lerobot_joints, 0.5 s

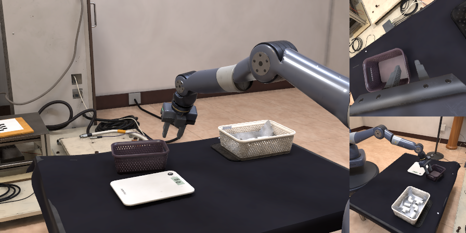R joints 31 80 23 -5 48 31, 721 -419 116, 38 -31 -87, -83 -53 -17, 40. Torso joints 69. Camera 225 860 577, 34 -90 -28, -94 -35 0
{"j1.pos": 31.3, "j2.pos": 80.0, "j3.pos": 23.2, "j4.pos": -5.5, "j5.pos": 47.9, "j6.pos": 30.9, "grip.pos": 37, "t1.pos": 69.3}

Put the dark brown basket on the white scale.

{"j1.pos": 31.2, "j2.pos": 81.4, "j3.pos": 23.0, "j4.pos": -5.4, "j5.pos": 45.5, "j6.pos": 32.3, "grip.pos": 37, "t1.pos": 69.3}
